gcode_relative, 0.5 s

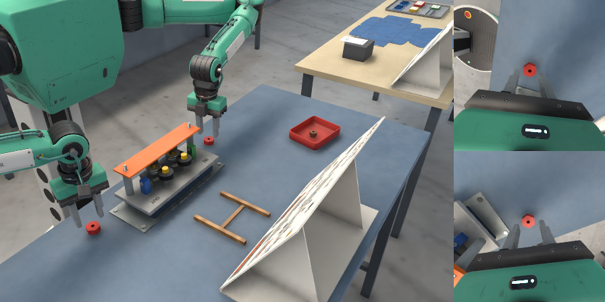R 440 -264 52, 1 0 -100, -27 -96 0, 42. L 433 195 47, 1 0 -100, 98 19 1, 42. Base. Camera 1102 -624 713, -48 66 -57, 81 59 -1

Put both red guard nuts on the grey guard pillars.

T1 G91 G1 X0.4 Y-0.2 Z-3.8
T2 G91 G1 X0.2 Y0.3 Z-0.1
